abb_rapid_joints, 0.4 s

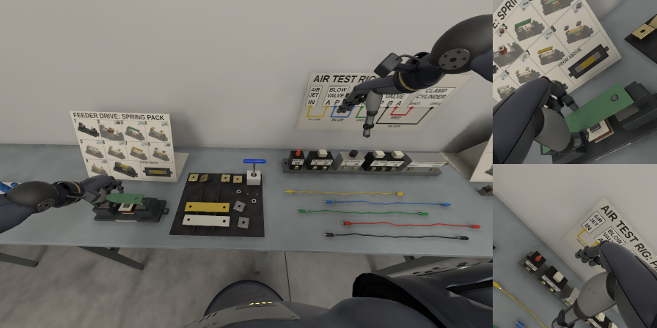R joints 2 111 11 117 95 -60 34, 467 -380 357, 0 0 -100, 100 0 0, 96, tips 15 -12 123, 21 106 124, 4 106 125, -13 107 122, -28 104 102. L joints 64 82 -83 110 61 -37 29, 505 387 104, 4 0 -100, -98 20 -4, 20, tips 15 -22 124, 16 -70 125, 7 -45 63, -10 -42 56, -22 -41 51. Torso joints 767. Base. Camera 127 -14 620, 65 -12 -75, -18 -98 0
T_ROB_R: MoveAbsJ [2.5,111.2,10.9,117.3,95.1,-59.9,34.4], vmax, fine, tool0;
T_ROB_R: g_MoveTo 96.0;
T_ROB_R: Set_thumb [15.0,-12.1,123.1];
T_ROB_R: Set_index [21.1,105.7,124.2];
T_ROB_R: Set_middle [4.0,106.3,125.3];
T_ROB_R: Set_ring [-12.5,106.7,121.6];
T_ROB_R: Set_little [-28.1,104.4,102.2];
T_ROB_L: MoveAbsJ [63.7,82.2,-82.7,109.9,61.3,-37.3,28.7], vmax, fine, tool0;
T_ROB_L: g_MoveTo 20.1;
T_ROB_L: Set_thumb [15.0,-22.2,124.4];
T_ROB_L: Set_index [15.6,-70.1,125.3];
T_ROB_L: Set_middle [6.5,-44.5,62.8];
T_ROB_L: Set_ring [-10.0,-42.1,56.3];
T_ROB_L: Set_little [-21.7,-41.4,50.7];
Set_torso [767.1];
Set_base [0.0,0.0,0.0];

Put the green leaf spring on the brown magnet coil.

T_ROB_R: MoveAbsJ [2.4,111.3,11.0,117.3,95.2,-59.9,34.4], vmax, fine, tool0;
T_ROB_R: Set_thumb [14.9,-12.0,123.1];
T_ROB_L: MoveAbsJ [62.9,81.8,-83.0,109.4,60.0,-36.6,29.9], vmax, fine, tool0;
T_ROB_L: g_MoveTo 5.1;
T_ROB_L: Set_thumb [15.9,-34.1,122.2];
T_ROB_L: Set_index [16.1,-59.1,123.4];
T_ROB_L: Set_middle [6.5,-44.6,62.7];
T_ROB_L: Set_ring [-10.5,-41.6,56.8];
T_ROB_L: Set_little [-21.0,-40.6,51.4];
